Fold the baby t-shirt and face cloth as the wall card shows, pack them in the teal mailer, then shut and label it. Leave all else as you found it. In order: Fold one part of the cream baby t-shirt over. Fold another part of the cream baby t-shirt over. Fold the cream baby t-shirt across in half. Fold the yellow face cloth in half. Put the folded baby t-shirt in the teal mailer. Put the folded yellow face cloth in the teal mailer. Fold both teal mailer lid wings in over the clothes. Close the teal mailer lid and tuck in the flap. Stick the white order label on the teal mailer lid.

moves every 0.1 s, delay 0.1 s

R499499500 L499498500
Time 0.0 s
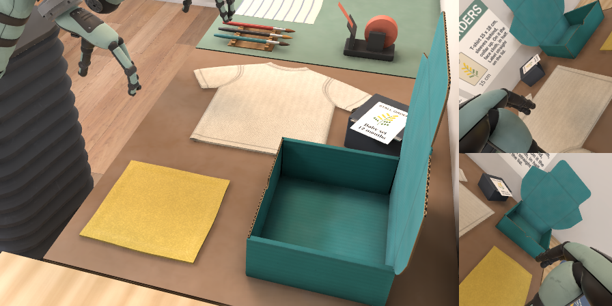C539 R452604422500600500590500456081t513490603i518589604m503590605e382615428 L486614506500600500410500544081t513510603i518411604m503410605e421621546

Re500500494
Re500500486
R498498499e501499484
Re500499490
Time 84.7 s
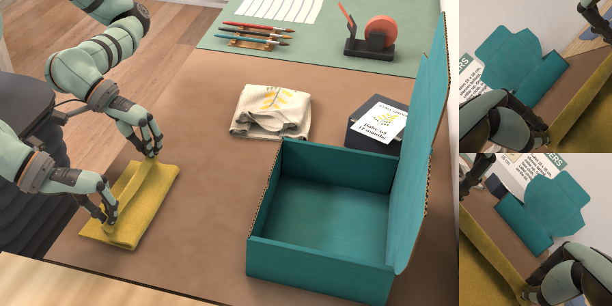C539 R452649392539592494591460487000t511529605i514542605m506541607e385621328 L463649432537592485415540535000t512470605i518459605m504458606e441626520

R491507502500500497500 L492508503499500497500e498500503
R492507502500500497500 L493508503499500497500
R494507502 L494506502499500498500
R494506501500500498500e499501500 L495505502499500499500
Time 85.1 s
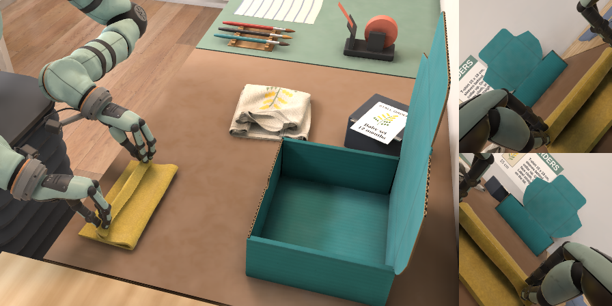C539 R449653393544590494589456487000t511529605i514542605m506541607e382623328 L460653433541590483417544534000t512470605i518459605m504458606e439627521

R496503501e500500499 L497503501499500499500
L498501501
hold
hold
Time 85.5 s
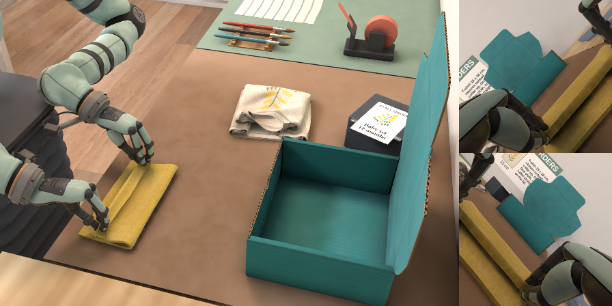C539 R448654393545589494588455487000t511529605i514542605m506541607e381623328 L459654433542589482418545534000t512470605i518459605m504458606e438627522

hold
R498498500500500501500t503520493i502490496m498493496 L499498500501500501500t502481493i498511495m500506496
R498497500500500502500t503509497i503499499m499501498 L498497500501500502500t501493497i499500499m499497498
R498497501500500503500t502495499i502514501m499512500 L497497501501500503500t501507499i500487501m499487499
R497498501500500504500t501489500i501517500m500515500 L497498501502500504500t501513500i500483501m499484500
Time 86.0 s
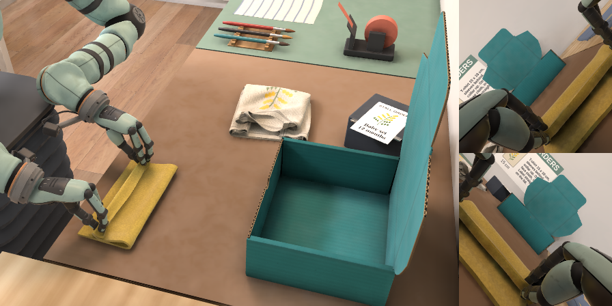C539 R447654393543590494589456487000t512530605i517543606m503542606e381623328 L458654433540590483417544534000t512469605i517457606m504457606e438628521

R497498501501500506500t500486500i500517499m500513499 L498498501502500505500t501515500i500482499m500486499
R498498501501500507500t500491500i500509499m500510499 L498498501503500506500t500509500i500490499m500491500
R497499501502500509500t500497500i500503500 L497498501504500509500t500503500i500497499m500496500
R497499501502500511500 L497499501505500511500e502500496
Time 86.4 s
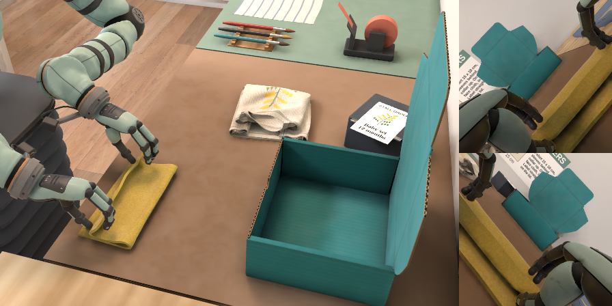C539 R446654393535593495592464486028t513518604i517561605m504557605e381624329 L457654433533593486414536536029t513482604i518439605m503441605e437628521

R497499501502500512500 L497500501505500511500
R497499502502500512500e508499503 L496499501504500510500
R496499502501500511500 L496499501504500509500
R496499501501500509500 L496499501504500508500
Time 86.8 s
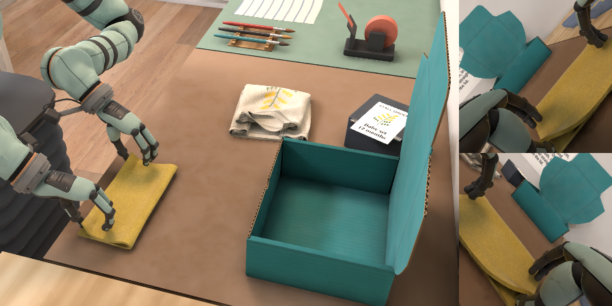C539 R445654394518598498597481486030t513518605i517561606m504561605e383624330 L456654434517598493409519537030t513482604i518439605m503439605e437629519

R494499502501500507500 L494499502503500507500
R492498503501500505500 L492498502502500505500
R491498503501500504500 L491498503502500504500
R489499503501500504500 L490499503502500504500
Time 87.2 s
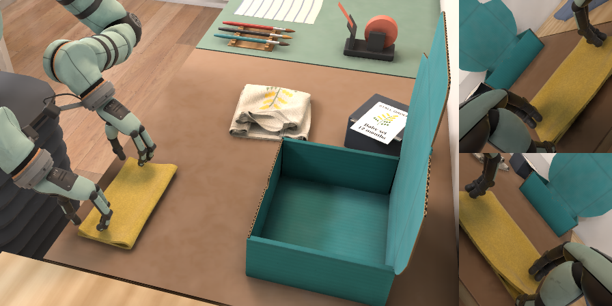C539 R442654394507600499599493485030t513518605i517561606m504561605e384625331 L453654435507600497408507538030t513482604i518439605m503439605e436631517

R489499503500500504500 L489499503501500503500
R491498503500500503500 L490499503501500502500
R493498503500500502500 L493499502501500502500e498502498
R495498502 L495498501e500501498
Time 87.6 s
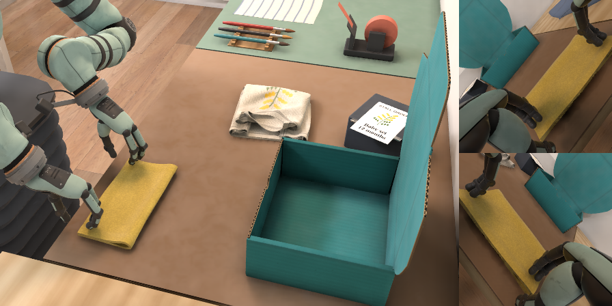C539 R437654396501600500599498486030t513518605i517561606m504561605e382626333 L449654436502600499408502538030t513482604i518439605m503439605e433633516

R498495502500501501500 L498494501e501500499
R501490502 L500489502500501500500
R502484503500501500500e508502506 L502484503500502500500
R503480503500502500500e510504509 L503481503500502500500
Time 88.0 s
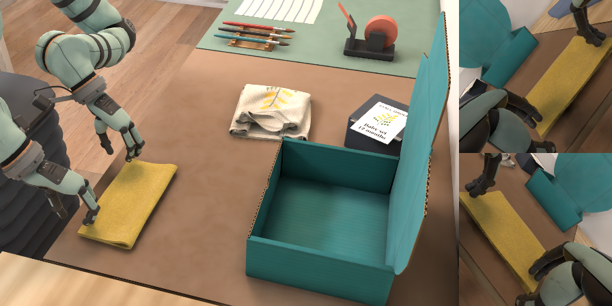C539 R437652396500600500599500485030t513518605i517561606m504561605e383628335 L448652436500600500408500539030t513482604i518439605m503439605e433633516

R503481503500502500500 L503481502
R503485503 L502484502500501500500
R501491502500501500500 L501491501
R500496501
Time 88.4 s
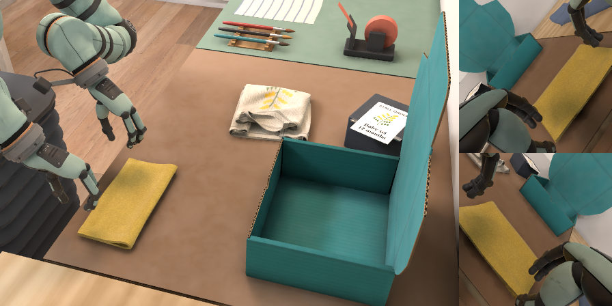C539 R438645397500600500598500482030t513518605i517561606m504561605e386630339 L449645437500600500409500541030t513482604i518439605m503439605e434633514

hold
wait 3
L499499500
R499498499 L499499499
hold
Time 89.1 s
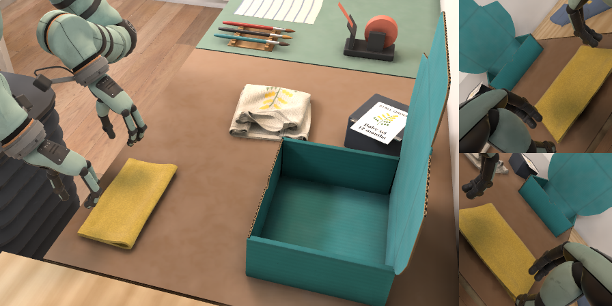C539 R438644398500600500598500482030t513518605i517561606m504561605e386630340 L449645437500600500409500541030t513482604i518439605m503439605e434633514

R499499500
hold
hold
B502503500
B509513500
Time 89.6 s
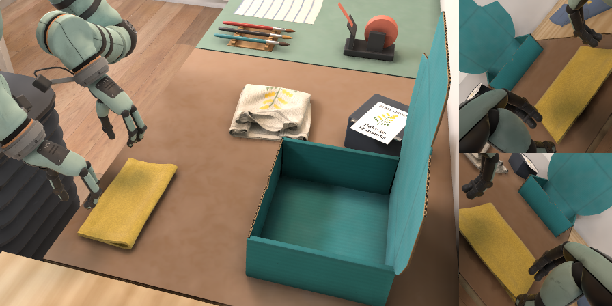C539 R438644397500600500598500482030t513518605i517561606m504561605e386630340 L449645437500600500409500541030t513482604i518439605m503439605e434633514

B518525500
B526534500
B530540501
B529540501
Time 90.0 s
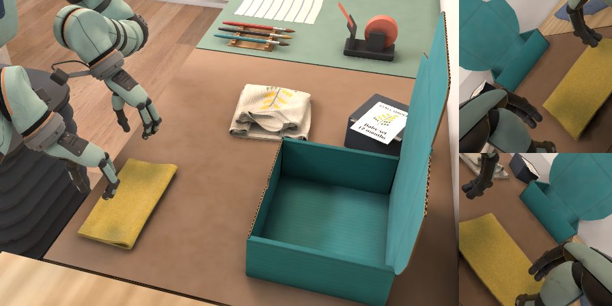C539 R447644404500600500598500482030t513518605i517561606m504561605e396630347 L458644444501600500409501541030t513482604i518439605m503439605e443633522

B525535500
B518525500
L494497497 B509512500
hold
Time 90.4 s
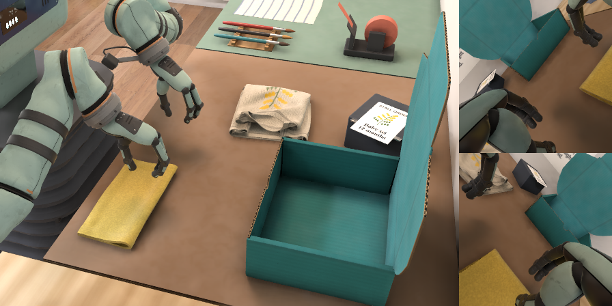C539 R464645417499600500598501482030t513518605i517561606m504561605e410630359 L475645457500600499409500541030t513482604i518439605m503439605e457633533

hold
hold
hold
hold
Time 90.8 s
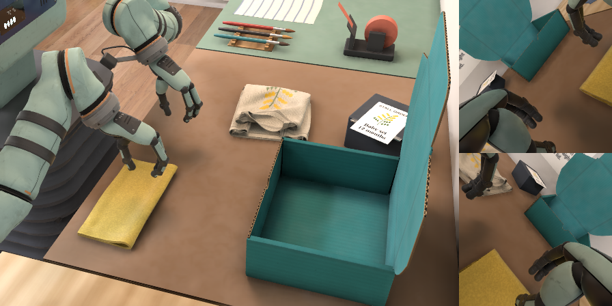C539 R463644416500600500598500482030t513518605i517561606m504561605e411630359 L474644456500600500409500541030t513482604i518439605m503439605e458633533

hold
hold
hold
hold
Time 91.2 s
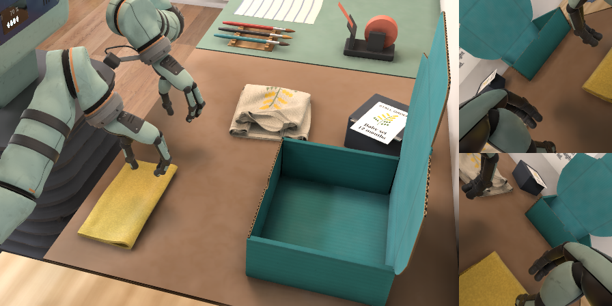C539 R464644417500600500598500482030t513518605i517561606m504561605e411630359 L475645457500600500409500541030t513482604i518439605m503439605e458633533

hold
hold
Re502504502 Le500504498
hold
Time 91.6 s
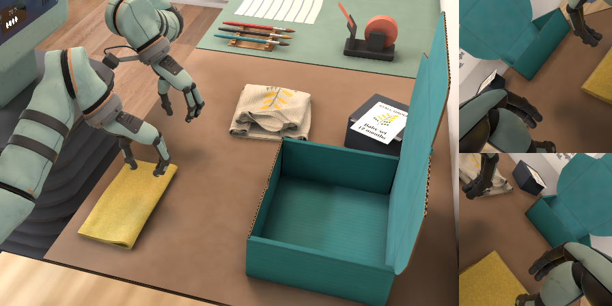C539 R463644417500600500598500482030t513518605i517561606m504561605e411630359 L474645457500600500409500541030t513482604i518439605m503439605e458633533

R499498500e502508503 Le500508496
Re502508504
Re502509504 Le499509495
Re498513510 Le499508495
